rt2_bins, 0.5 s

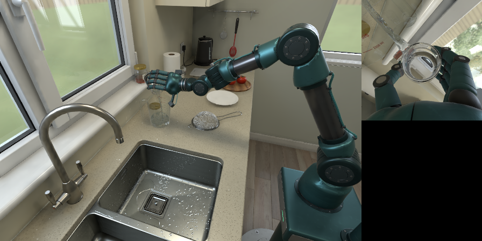R 799 -137 1125, 97 -15 -17, 23 69 69, 66, tips 0 -44 144, 35 27 147, 12 40 147, -12 41 147, -35 36 147. Camera 402 654 1519, 26 -78 -57, -95 -32 0

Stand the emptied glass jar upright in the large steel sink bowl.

0 126 132 128 100 128 133 152 128 128 128 128 128 128 128 128 128 128 128 128 128 128 128
